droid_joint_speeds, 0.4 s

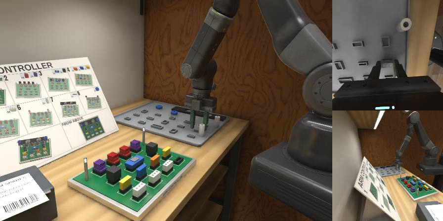R joints -8 48 105 0 28 79, 473 -8 27, 0 0 -100, -94 -33 0, 38. Torso joints 486. Base. Camera -105 638 375, 73 -61 -32, -63 -78 4

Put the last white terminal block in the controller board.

[0.00, -0.02, 0.00, 0.00, 0.02, 0.00, 1.00, 0.000, 0.000, 0.000, 0.000]
